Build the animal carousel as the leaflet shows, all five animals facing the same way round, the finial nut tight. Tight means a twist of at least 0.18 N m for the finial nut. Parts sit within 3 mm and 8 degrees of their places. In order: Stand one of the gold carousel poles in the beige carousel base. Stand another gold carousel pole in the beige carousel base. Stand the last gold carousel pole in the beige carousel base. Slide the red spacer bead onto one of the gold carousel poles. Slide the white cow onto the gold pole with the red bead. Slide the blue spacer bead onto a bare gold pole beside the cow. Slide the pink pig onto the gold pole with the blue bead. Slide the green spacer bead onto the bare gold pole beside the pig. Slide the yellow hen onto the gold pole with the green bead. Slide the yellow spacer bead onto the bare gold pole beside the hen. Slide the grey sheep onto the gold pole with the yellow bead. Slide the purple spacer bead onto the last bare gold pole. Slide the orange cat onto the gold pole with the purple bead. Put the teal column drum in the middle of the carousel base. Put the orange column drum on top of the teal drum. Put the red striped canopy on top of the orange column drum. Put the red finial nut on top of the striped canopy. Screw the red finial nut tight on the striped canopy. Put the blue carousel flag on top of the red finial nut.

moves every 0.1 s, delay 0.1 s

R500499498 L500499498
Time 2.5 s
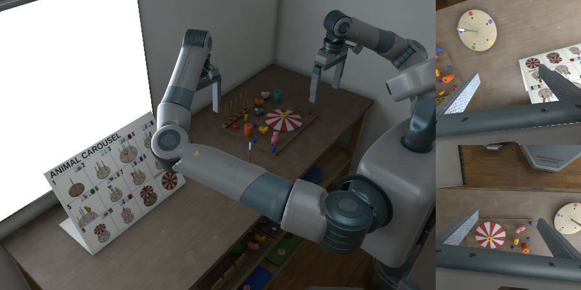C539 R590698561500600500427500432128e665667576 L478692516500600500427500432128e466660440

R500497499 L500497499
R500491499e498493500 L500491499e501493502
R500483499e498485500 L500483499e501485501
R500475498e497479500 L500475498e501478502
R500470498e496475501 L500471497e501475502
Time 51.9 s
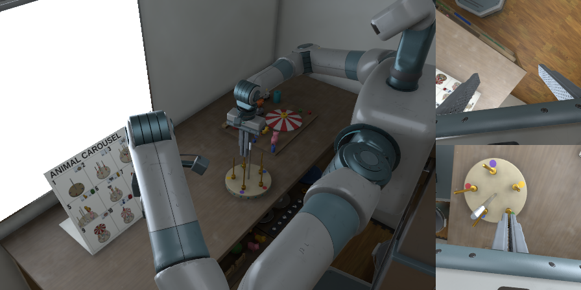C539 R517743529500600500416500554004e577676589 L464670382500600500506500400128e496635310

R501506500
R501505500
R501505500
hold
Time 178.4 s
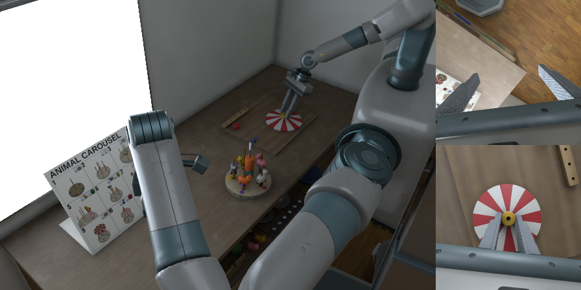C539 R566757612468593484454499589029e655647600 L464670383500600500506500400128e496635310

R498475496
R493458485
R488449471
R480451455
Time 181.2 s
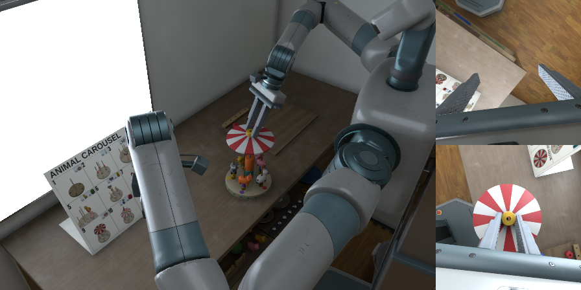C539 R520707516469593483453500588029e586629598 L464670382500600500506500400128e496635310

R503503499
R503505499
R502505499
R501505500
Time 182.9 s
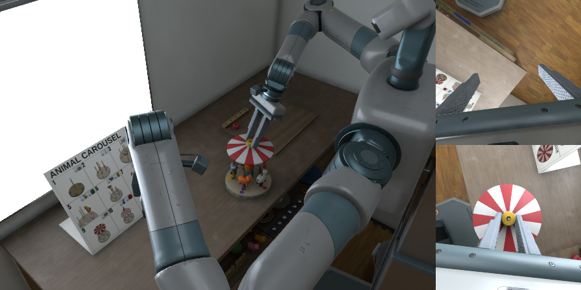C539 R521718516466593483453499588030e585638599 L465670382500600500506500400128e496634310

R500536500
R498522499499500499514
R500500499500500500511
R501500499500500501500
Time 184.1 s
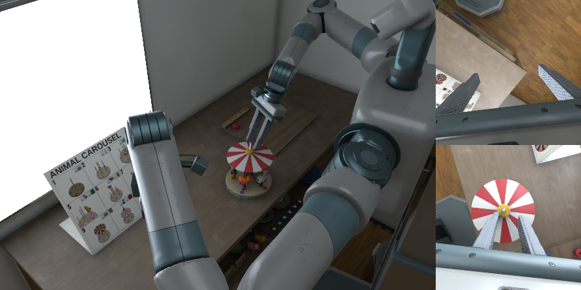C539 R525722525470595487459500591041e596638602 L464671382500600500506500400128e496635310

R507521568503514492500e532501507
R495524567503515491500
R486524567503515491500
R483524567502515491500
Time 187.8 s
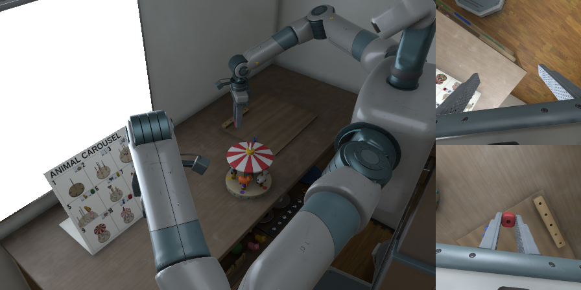C539 R513744578499600501470499595028e589642600 L464670382500600500506500400128e497634310

R509460435499460499500e486476495
R510459434499460499500e481476492
R510458433499461499500e478476490
R509458433499461499500e472476486
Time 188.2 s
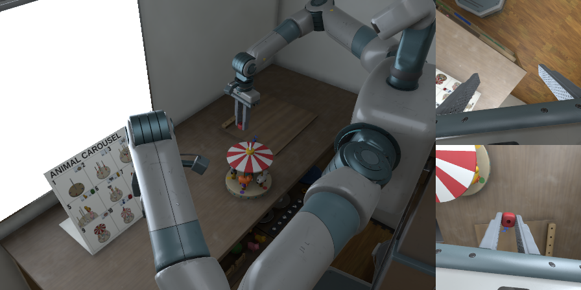C539 R516730555499600501428499570028e583633598 L464670382500600500506500400128e497635310

R508459433499461499500e468476483
R508462435499461499500e465478480
R507468441499465499500e467480480
R506475451499471499500
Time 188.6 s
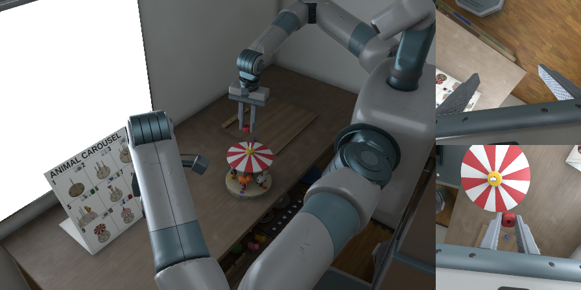C539 R519716531500600501404499528028e572624592 L464670382500600500506500400128e496635310

R504490467499480500500
R503503482500489500500
R502508493
hold
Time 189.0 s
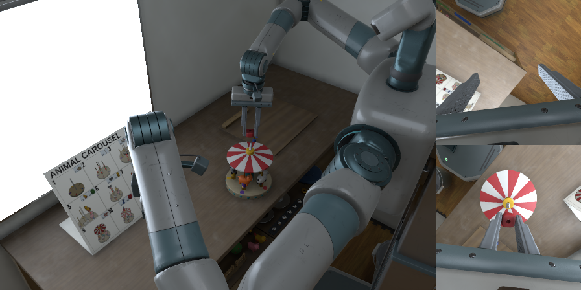C539 R520713520500600501400500505028e566623588 L464670382500600500506500400128e496635310

R502500500499500500500
hold
R501499500
hold
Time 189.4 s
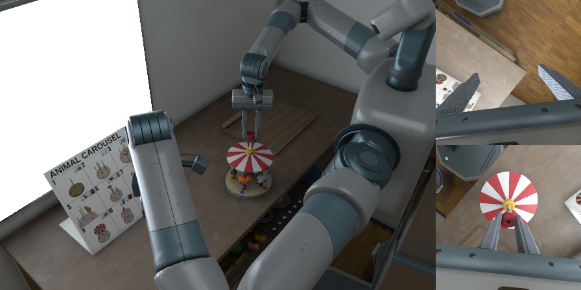C539 R520713520500600500400500505028e566624588 L464670382500600500506500400128e496635310

R501500498
R502499496
R502499495
R503499494
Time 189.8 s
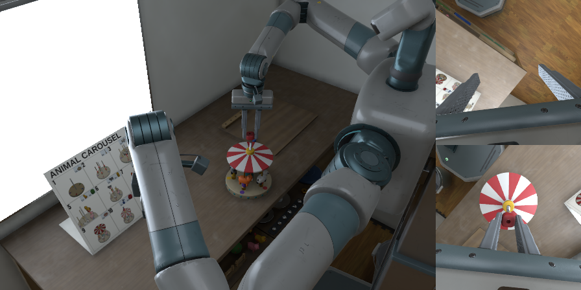C539 R520713519500600500400500505028e565624587 L464670382500600500506500400128e496635310

R503500494
R502500494
R502499495
R502499495
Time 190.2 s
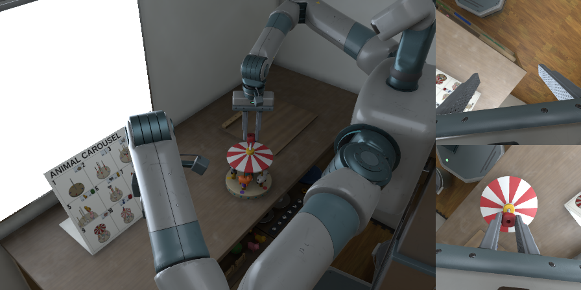C539 R521714517500600500400500505028e564624586 L464670382500600500506500400128e496635310

R502501496
R502503498
R502505500
R502506501
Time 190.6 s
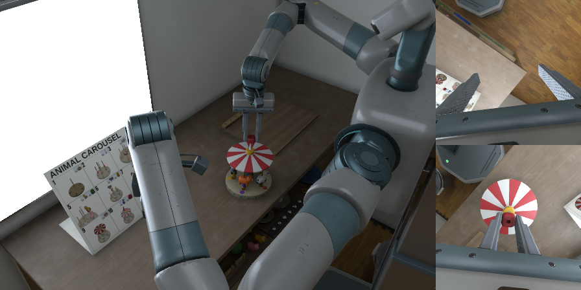C539 R521714516500600500400500505028e563624586 L464670382500600500506500400128e496635310

R502506500
R502506500
R502507500
R502506500
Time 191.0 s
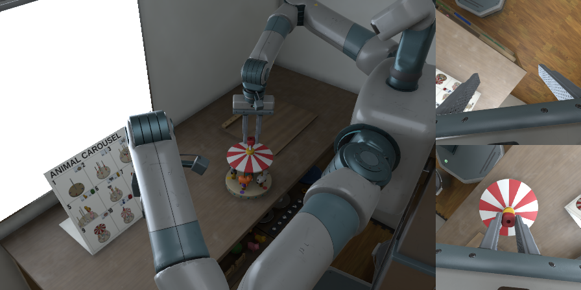C539 R521717516500600500400500505028e563626586 L464670382500600500506500400128e496635310

R502506500
R502506500
R502506500
R502505501
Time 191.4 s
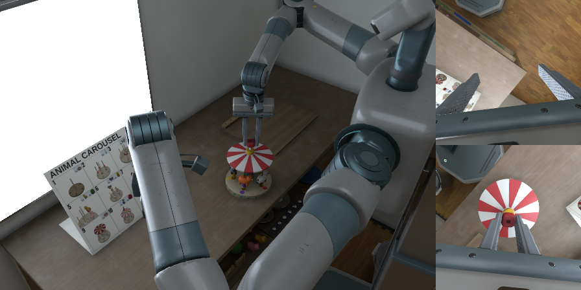C539 R521719516500600500400500505028e562628586 L464670382500600500506500400128e496635310

R502505501
R502506501
R502506500e497502498
R502506500
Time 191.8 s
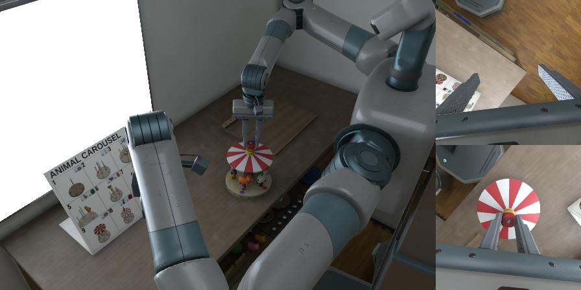C539 R521721516500600500400500505028e562629586 L464670382500600500506500400128e496635310

hold
R502499500500500500500
hold
hold
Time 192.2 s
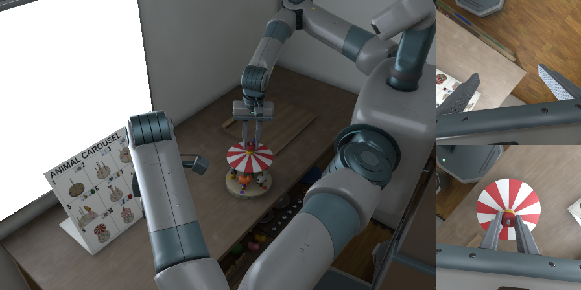C539 R521722516500600500400500505028e562629586 L464670382500600500506500400128e496635310

hold
hold
hold
R502500501500522500500
R501500500500544500500
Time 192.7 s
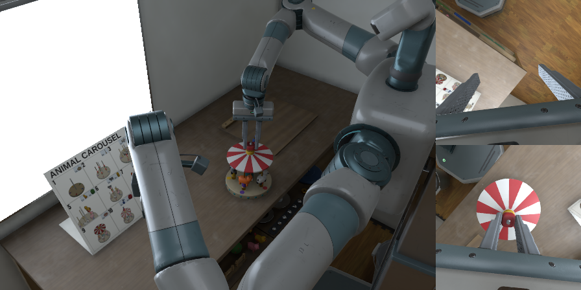C539 R521722516500600500401500511028e562629586 L464670382500600500506500400128e496635310

R501501500500560500500
R501501500500564500500e498505499
R501501500500564500500
R501501500500564500500
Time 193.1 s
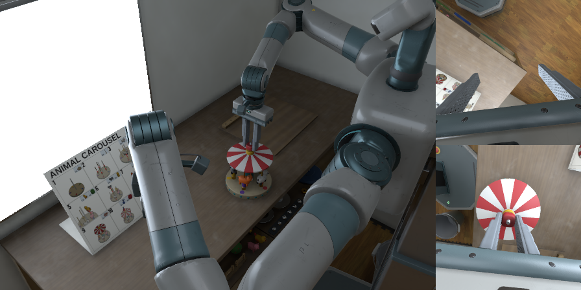C539 R520722516500600500436500577028e562631586 L464670382500600500506500400128e496635310

R501501501500564500500e500504501
R501501501500565500500
R502501501500565500500
R502501501500564500500e500505500
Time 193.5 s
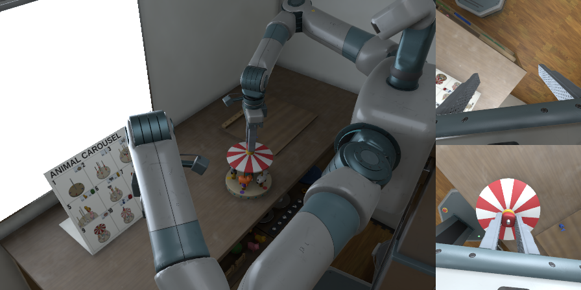C539 R520722516500600500510500599028e562632586 L464670382500600500506500400128e497634310

R502501501500564500500
R502501501500564500500
R502501501500565500500e500505500
R502501501500565500500
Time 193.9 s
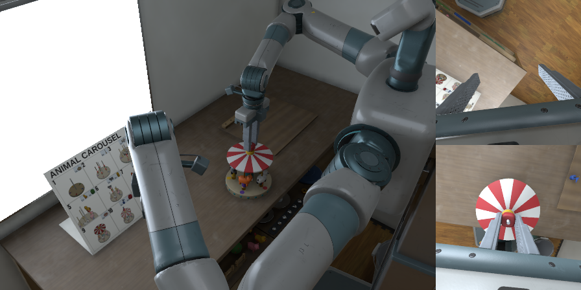C539 R520722516500600500578500563028e563634587 L464670382500600500506500400128e496635310

R502501501500565500500
R502501501500561500500e500505500
R502501501500542500500
R502501501500521500500
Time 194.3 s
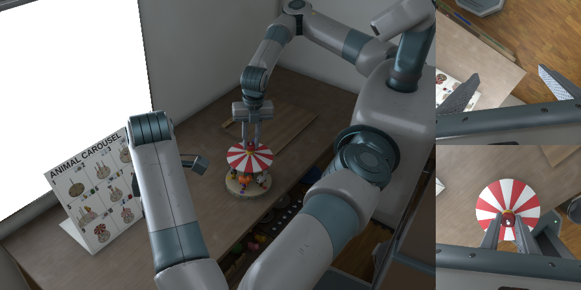C539 R520722516500600500600500496028e563635587 L464670382500600500506500400128e496636311

hold
hold
hold
R501499500
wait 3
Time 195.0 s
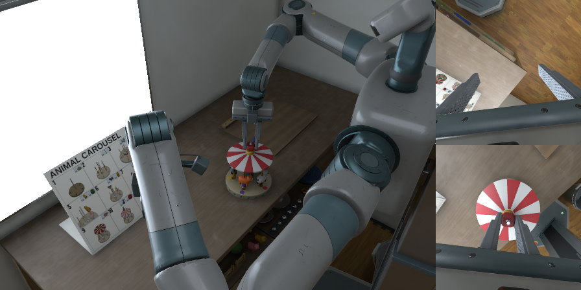C539 R521722516500600500600500490028e563635587 L464670382500600500506500400128e496636311

R501499501500500500516
hold
hold
hold
R502500500500499500500
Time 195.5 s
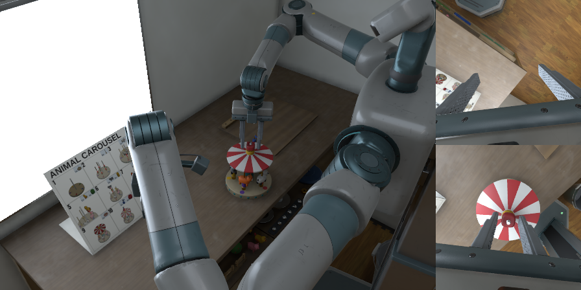C539 R520722516500600500600500490044e563635587 L464670382500600500506500400128e496636311

R502500500500481501500
R502501500500458501500
R501500500500440500500e499496500
R501500500500433500500
